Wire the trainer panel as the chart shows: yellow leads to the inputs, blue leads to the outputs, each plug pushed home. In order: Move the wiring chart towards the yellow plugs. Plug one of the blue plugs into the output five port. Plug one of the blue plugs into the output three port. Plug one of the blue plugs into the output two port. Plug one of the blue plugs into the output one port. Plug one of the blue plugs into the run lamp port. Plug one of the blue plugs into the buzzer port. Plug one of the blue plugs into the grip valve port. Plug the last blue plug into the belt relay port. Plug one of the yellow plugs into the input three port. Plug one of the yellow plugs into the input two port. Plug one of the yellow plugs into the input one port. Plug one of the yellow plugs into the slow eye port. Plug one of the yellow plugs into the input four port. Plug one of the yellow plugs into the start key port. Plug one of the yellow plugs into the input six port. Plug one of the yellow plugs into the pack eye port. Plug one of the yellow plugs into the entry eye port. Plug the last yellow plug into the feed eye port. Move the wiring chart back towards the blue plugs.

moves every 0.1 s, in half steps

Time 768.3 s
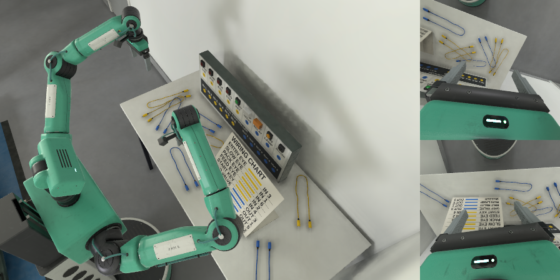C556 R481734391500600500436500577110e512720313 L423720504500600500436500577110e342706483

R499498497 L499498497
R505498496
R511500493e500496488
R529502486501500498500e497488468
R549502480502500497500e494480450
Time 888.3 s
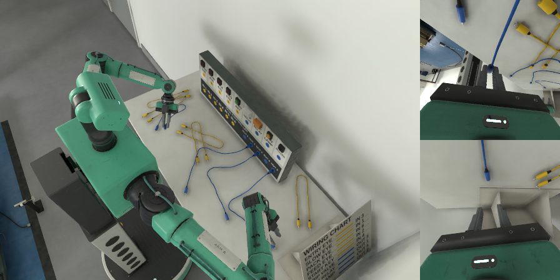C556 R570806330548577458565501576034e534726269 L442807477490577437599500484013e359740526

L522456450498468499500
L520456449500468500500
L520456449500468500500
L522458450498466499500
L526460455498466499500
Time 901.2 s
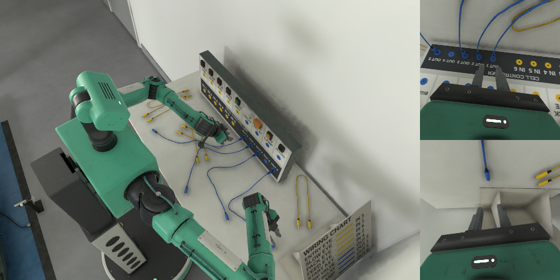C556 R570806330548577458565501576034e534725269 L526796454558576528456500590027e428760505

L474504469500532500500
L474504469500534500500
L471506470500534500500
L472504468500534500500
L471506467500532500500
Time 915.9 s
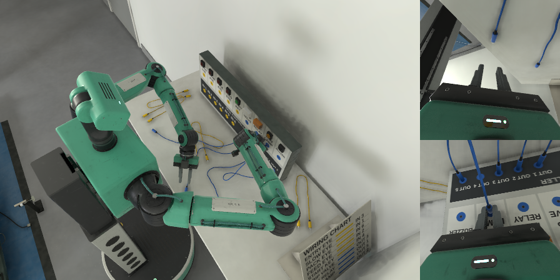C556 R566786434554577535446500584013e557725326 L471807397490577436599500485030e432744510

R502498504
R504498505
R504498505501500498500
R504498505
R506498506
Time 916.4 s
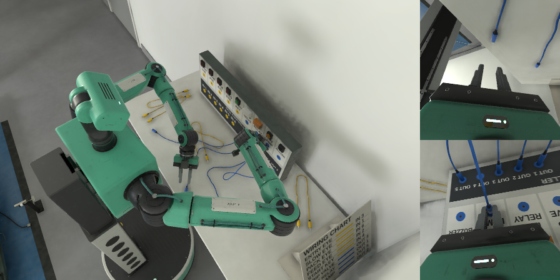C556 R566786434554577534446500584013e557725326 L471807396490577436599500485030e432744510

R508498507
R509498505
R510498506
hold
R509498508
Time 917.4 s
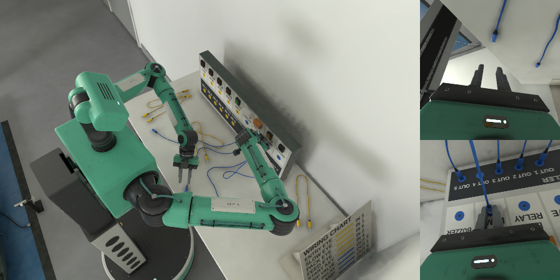C556 R567786435553577534446500584013e557725327 L471807396490577436599500485030e432744510

R499500502501500498500
hold
hold
hold
hold
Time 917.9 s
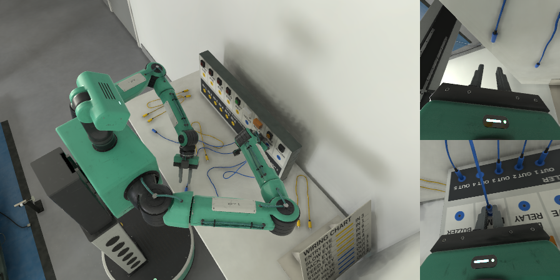C556 R567786435554577534446500584013e557725327 L471807397490577436599500485030e432744510

hold
R497500501
R497500498
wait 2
R496500500500500500500
hold
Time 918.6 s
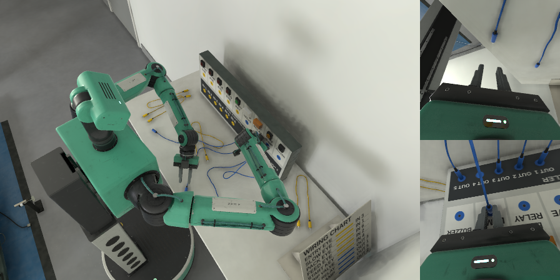C556 R567786435554576535446500584013e557725326 L471808397490577436599500485030e432744510

hold
R497498498500500500515
R497498498500500500514
R496498500
hold
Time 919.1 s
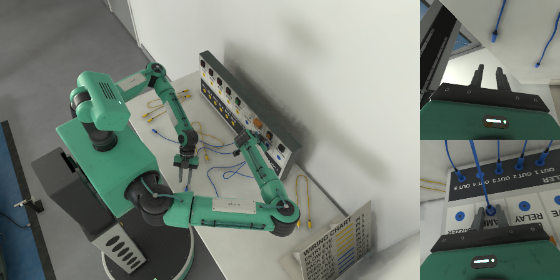C556 R567787434554576535446500584027e557725326 L471808397490577436599500485030e432744510

R497498501
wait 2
R495490497
R490478494
R480464486
R470452480
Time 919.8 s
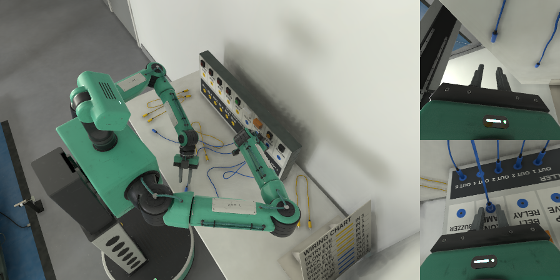C556 R565783433554576535446500584027e557724325 L471808397490577436599500485030e432744510

R458440473e500470484
R449436468
R451436465500502500500
R457446462500506500500
R472460456499512502500
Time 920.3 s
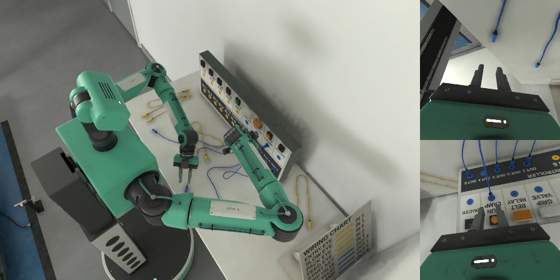C556 R554768424555576535447499585027e556717319 L471807397490577436599500485030e432744510

R491474451499518502500
R510488443500526500500
R520500438498530499500e494498474
R523506437498532499500
R523506437500532500504
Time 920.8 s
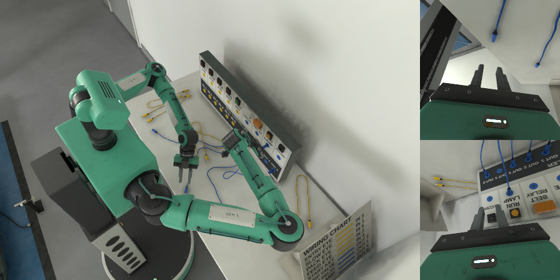C556 R557765409561577521468499595027e555716311 L471807397490577436599500485030e432743510

R523506437500532500500
R524502435500532500497
R522504434498532499500e490500473
R522504434498534499500
R523502437500532500500
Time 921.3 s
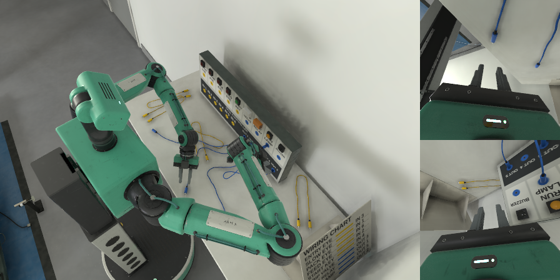C556 R564767392564577502497500600028e552717302 L471808396490577436599500485030e432744510

R520504438500532500500
R519506435500532500500
R521504436500532500505
R523504437498532499500
R520504438498532499500e488500477
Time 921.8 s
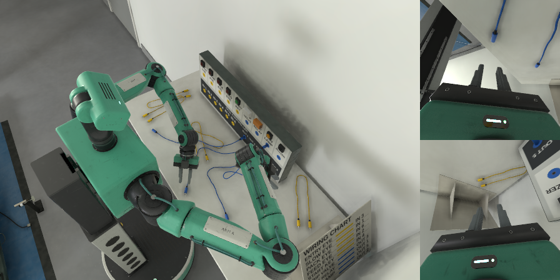C556 R570769375562577484526499597033e549719292 L471807396490577436599500485030e432744510

R520504438500534500497
R519504439500532500500
R519506439500532500500
R519506444500532500500
R517508454498532499500
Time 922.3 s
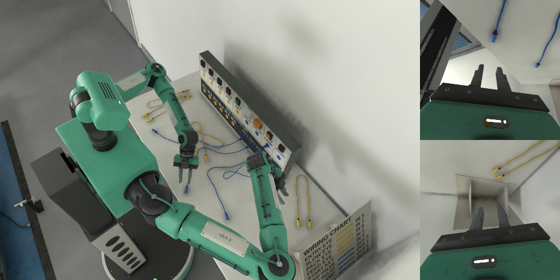C556 R576771359554577466554499584030e545720285 L471808396490577436599500485030e432744510

R516510465498532499500
R514512476500532500500
R514514480500532500500e511500518
R513516485500532500500
R513514485500532500500
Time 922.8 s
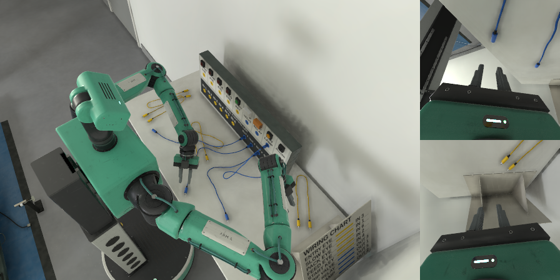C556 R581775352542577452576500565030e546721287 L471808397490577436599500485030e432744510

R512516484500532500500
R512516486500530500500
R512516486500530500500
R512514486498532499500
R512514486498532499500
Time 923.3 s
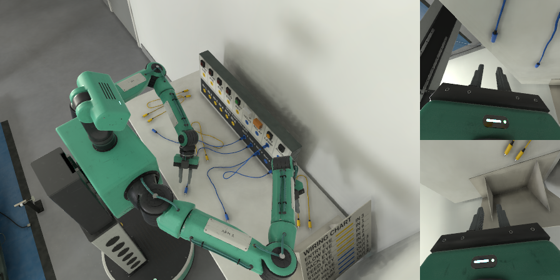C556 R585780348526577441591500540030e548723291 L471808397490577436599500485030e432744510

R512516486500532500500
R511516485501532498500
R512516486501532498500e508502518
R511516488500532500500
R513516489500530500500
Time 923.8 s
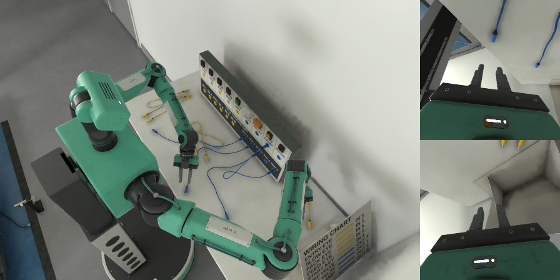C556 R589785344507577436599500511030e550725295 L471807397490577436599500485030e432743510

R515522495500528500500
R518526501500526500500
R523536513500520500500
R528544523501514498500
R533552535501508498500
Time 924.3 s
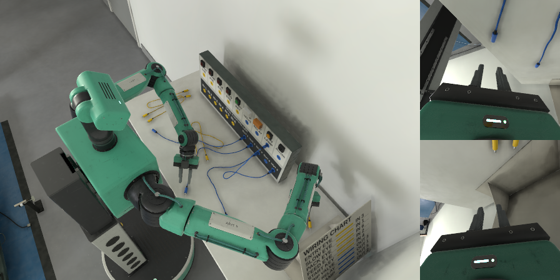C556 R595794346493577436600500490030e552729303 L471808397490577436599500485030e432744510

R535556543501504498500
R533554542500502500500e514524575
R528546535500502500500
R519530523
R508516514
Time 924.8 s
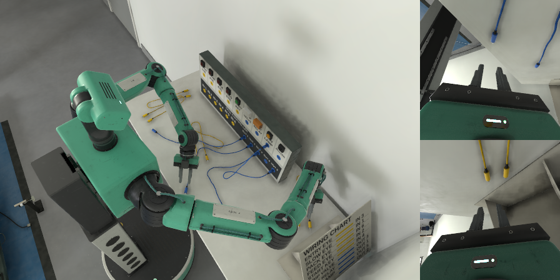C556 R604807355491576436599501487030e555735319 L471808397490577436599500485030e432744510

R501506505
R499500502501500498500
hold
hold
L497504501
L497512501
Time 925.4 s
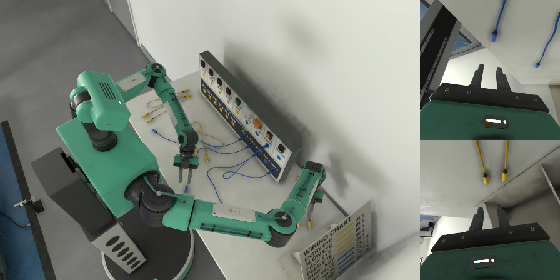C556 R605808356491577437599500487030e555736320 L471808397490577436599500485030e432744510

L497524501
L496534502
L496544502500502500500
L496548502500502500503
L495550501
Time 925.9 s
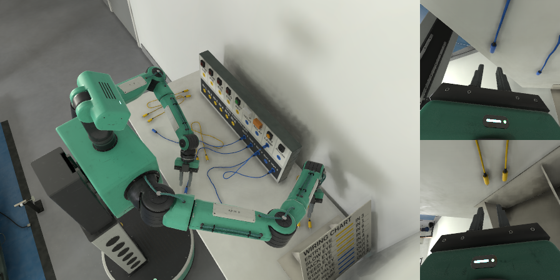C556 R605808356491577437599500487030e555736320 L471818397489576436599501484033e430750508

L496548502501500498496e497526494
L496546502
L497538501
L497526501
L499516502
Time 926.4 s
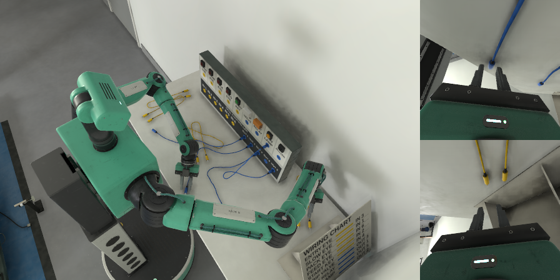C556 R605808356491577437599500487030e556736320 L471829397490577437599500484029e430757507

hold
L497502501
hold
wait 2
L497500498
L497502498
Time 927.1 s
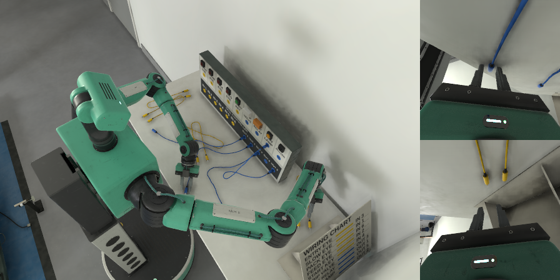C556 R605808356491577437599500487030e555736320 L471830397490577437599500484029e429757506

L497502498
L497502501
L497502501
L497502501
L498502499
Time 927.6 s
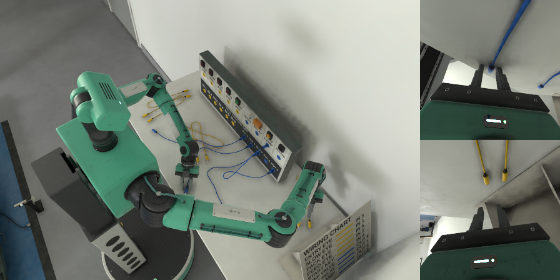C556 R604808356491577437599500487030e555736320 L471831397490577437599500484029e429758506

L498502499
L497498501
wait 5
L498498499500500500494
hold
L498498499498500499477
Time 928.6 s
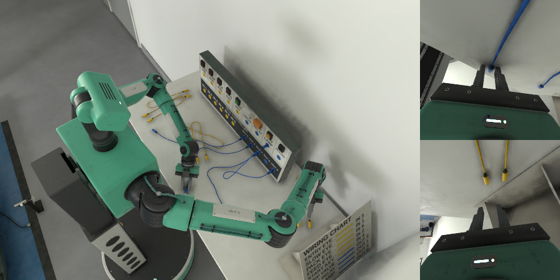C556 R605808356491577437599500487030e555736320 L471831397490577437599500484023e429758506

hold
hold
hold
hold
hold
L496492500
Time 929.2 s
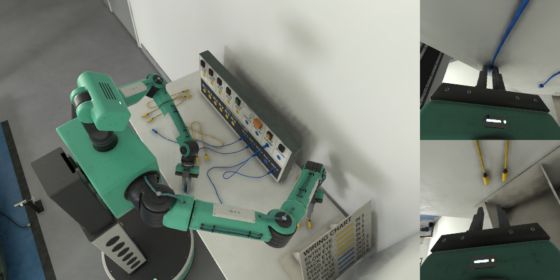C556 R605808356491577437599500487030e555736320 L471831397490576436599500484013e429758506

L496482500
L497468501
L498454499
L504440498500496500500
L508432498499490502500e507462511
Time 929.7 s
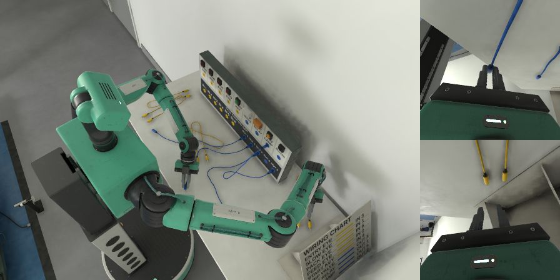C556 R605808356491577437599500487030e555736320 L472820397491576436599500487013e429753508

L514434499500484504500
L522438499500480504500
L529444498498476503500
L534448497497472505500
L534448497499470506500
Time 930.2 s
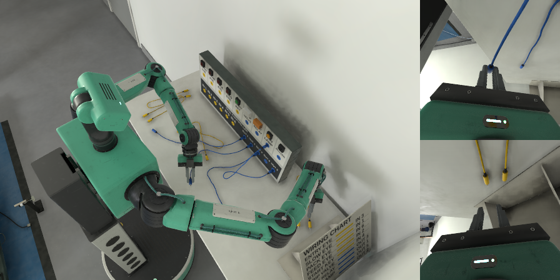C556 R605808356491577437599500487030e556736320 L478806397500576435600504505013e431744510

L536448498500468504500e511464502
L536450498500468504500
L535450499497468505500
L532450500497470505500
L534450501499470506500
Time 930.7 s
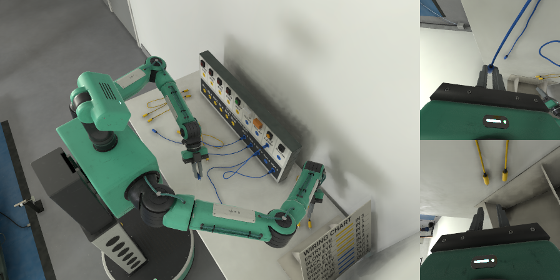C556 R605808356491577437599500487030e555736320 L489791397517575436593510536013e433736511

L535450499499470506500e515464495
L537452500498468503500
L537460500498468503500
L538466499497470505500
L540474498495470504500
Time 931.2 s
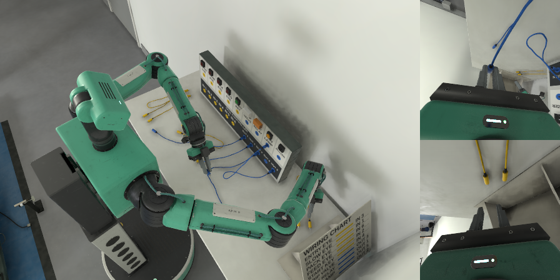C556 R604808356491577437599500487030e555736320 L500781396530575441578516560013e437728509

L540482498494468503500
L543486497495468501500e517500487
L543488497495470501500
L543488497494470503500
L545490498494468503500
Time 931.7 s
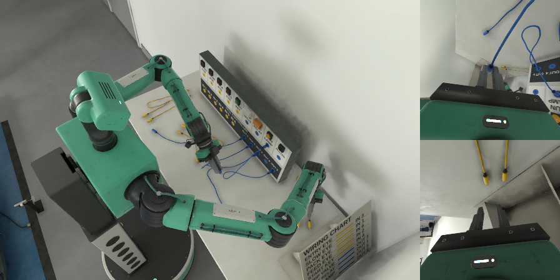C556 R605808356491577437599500487030e555736320 L512778396544573448558522579013e442729505

L545490498494468503500
L544490500495468501500
L542488499495468501500
L542488499494470503500e523508476
L542490499494470503500
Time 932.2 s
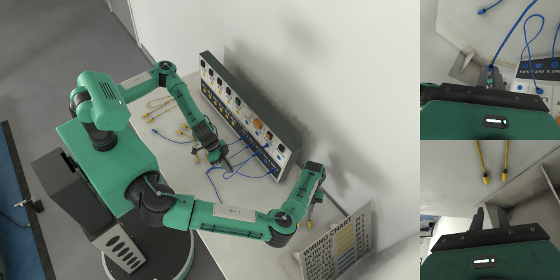C556 R604808356491577437599500487030e555736320 L525776396555572458532528590013e447732499

L544490500495468501500
L542490499495468501500
L541490501494470503500
L540492502494470503500
L541496505493470500500
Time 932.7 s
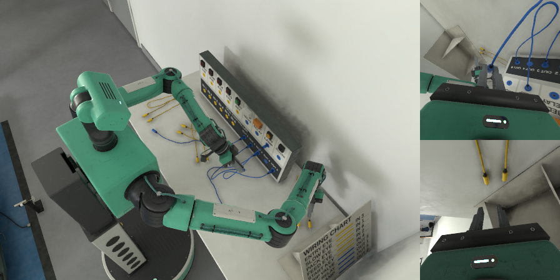C556 R605808356491577437599500487030e555736320 L537774396563572471505534594013e454736492

L539500509494468499500e519512474
L537504512494468499500
L534506513494470499500
L535510516492470498500
L534512517493468496500
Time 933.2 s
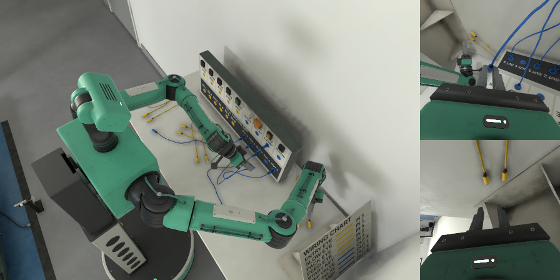C556 R605808356491577437599500487030e556736320 L547776399570570485479540589013e458740486

L532512516493468496500
L534510517493470496500
L534512517492472498500e512514472
L538516522494474499500
L541520526497478498500
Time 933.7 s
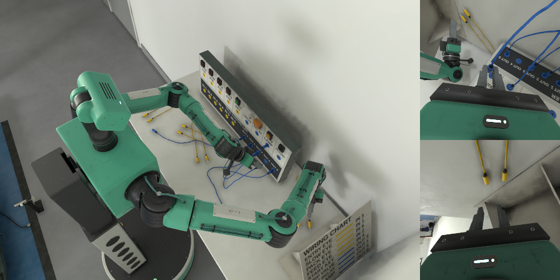C556 R605808356491577437599500487030e555736320 L557780403573568499459545579013e460745479

L546522529497484498500
L548522530497490498500
L543520529e508504486
L536514525
L522506517
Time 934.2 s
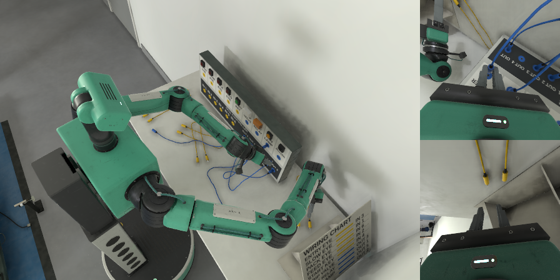C556 R605808356491577437599500487030e555736320 L570786412573568503453547575013e462748475

L511502509
L504500505
hold
hold
L496496500500498500500
hold
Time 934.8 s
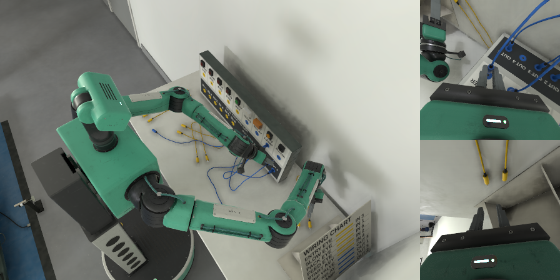C556 R605808356491577437599500487030e556736320 L571786412573568504453547575013e462748474

hold
L497498501
L501498503
L504498505
L506496506
L505496507
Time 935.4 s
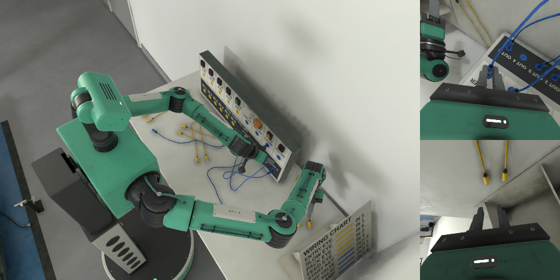C556 R605808356491577437599500487030e556736320 L572786413573568504453547574013e463748474

L505496507
L505498507
L506498506
L506498506
L504496505
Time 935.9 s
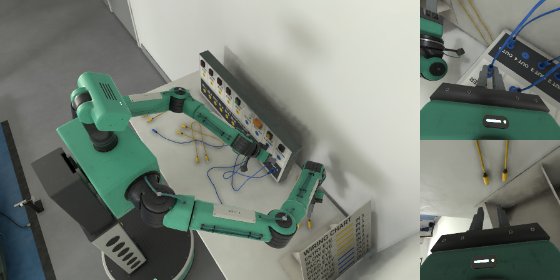C556 R605808356491577437599500487030e556736320 L574786415573568504453547574013e463748473

L502496504
L501496503
L501498503
L501498503
L501498503
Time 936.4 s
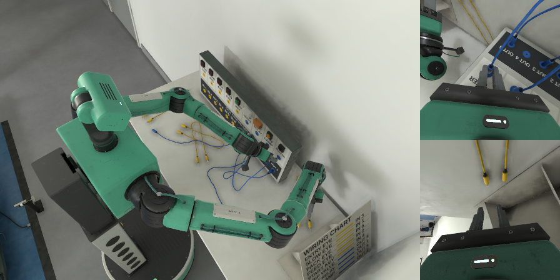C556 R605808356491577437599500487030e556736320 L576786416573568504452547574013e463748473

L501498503
L501498503e505492496
L501496503
L502496501
L502496501
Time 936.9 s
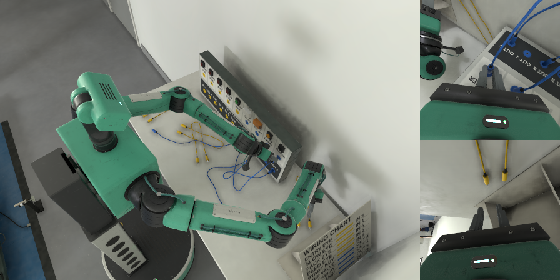C556 R604808356491577437599500487030e555736320 L577786416573568504452547574013e464746473

L503496502
L502496504
L504496505
hold
L504496505
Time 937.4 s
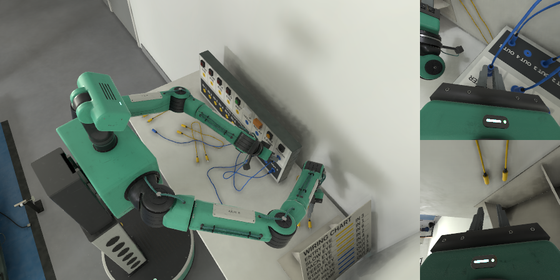C556 R604808356491577437599500487030e555736320 L577786417573568504452547574013e464746472

L506496506
L508496507
L508496507
L509496508
L509496508
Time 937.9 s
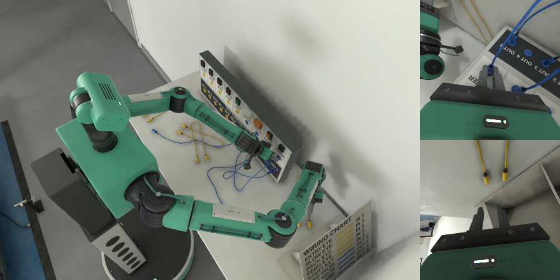C556 R604808356491577437599500487030e555736320 L578786417573569504452547574013e464746472

L508496507
L508496507
L509496508
L511496509
L513496510
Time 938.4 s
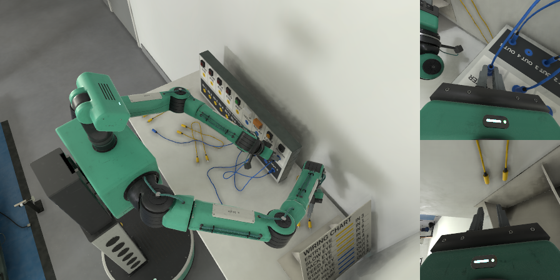C556 R604808356491577437599500487030e555736320 L578786417572569503452547574013e464746472

L499500502500500500500
L499498502501500498500
hold
hold
hold
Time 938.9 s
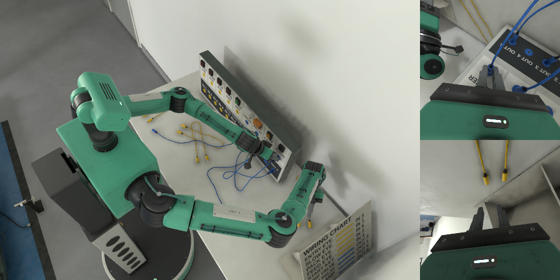C556 R605808356491577437599500487030e556736320 L578786417572569503452547575013e464746472

hold
L497496501500500496500
L496496500
hold
L495496497
